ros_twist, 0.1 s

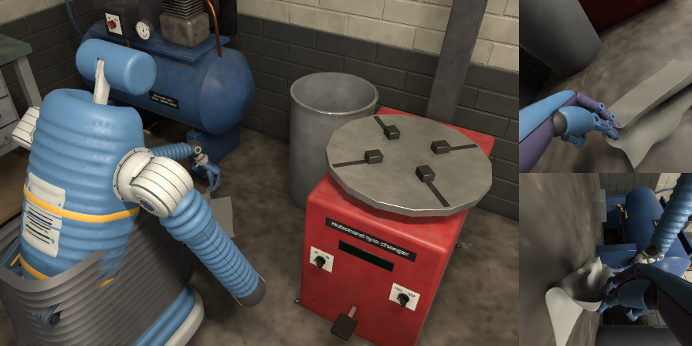R 629 66 85, 70 -17 -70, 50 81 30, 0, tips 8 41 143, 23 39 142, 6 50 147, -9 36 57. L 823 216 95, -22 5 -97, -64 75 18, 0, tips 15 -38 143, 26 -46 144, 7 -43 143, -9 -36 57. Camera -512 -952 1584, 66 43 -62, 54 -84 -1

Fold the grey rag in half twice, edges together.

right_twist: {linear: {x: 0.028, y: -0.046, z: -0.036}, angular: {x: 0.39, y: 0.13, z: -0.05}}
right_gripper: {position: 0.001}
right_thumb: {thumb_x: 0.000, thumb_y: 0.000, thumb_z: 0.000}
right_index: {index_x: 0.000, index_y: 0.000, index_z: 0.000}
right_middle: {middle_x: 0.000, middle_y: 0.000, middle_z: 0.000}
right_ring: {ring_x: 0.000, ring_y: 0.000, ring_z: 0.000}
left_twist: {linear: {x: 0.044, y: -0.052, z: -0.046}, angular: {x: 0.09, y: 0.06, z: 0.02}}
left_gripper: {position: 0.000}
left_thumb: {thumb_x: 0.000, thumb_y: 0.000, thumb_z: 0.000}
left_index: {index_x: 0.000, index_y: 0.000, index_z: 0.000}
left_middle: {middle_x: 0.000, middle_y: 0.000, middle_z: 0.000}
left_ring: {ring_x: 0.000, ring_y: 0.000, ring_z: 0.000}
